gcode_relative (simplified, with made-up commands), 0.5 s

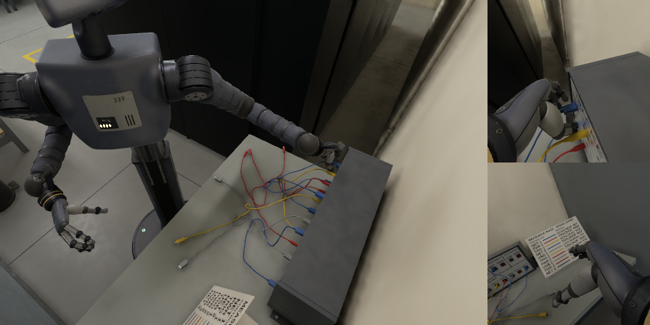R 315 -115 242, 22 86 -46, 97 -14 20, 96, tips 15 -12 123, 21 106 124, 4 106 125, -13 107 122, -28 104 102. L 191 734 172, 33 39 -86, 73 -69 -3, 15, tips 16 -27 106, 17 -69 108, 7 -45 69, -10 -41 60, -22 -40 55. Base. Camera 749 209 979, -62 16 -77, 22 98 3

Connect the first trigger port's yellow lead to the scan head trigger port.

T2 G91 G1 X-10.8 Y-68.9 Z28.7 A-0.4 B-1.1 C-5.5 S11.1
T2 M100 (thumb) 0.4 -1.9 -0.3
T2 M100 (index) 0.7 2.2 -0.8
T2 M100 (middle) 0.0 1.5 3.2
T2 M100 (ring) 0.1 0.2 2.8
T2 M100 (little) 0.2 0.5 2.2
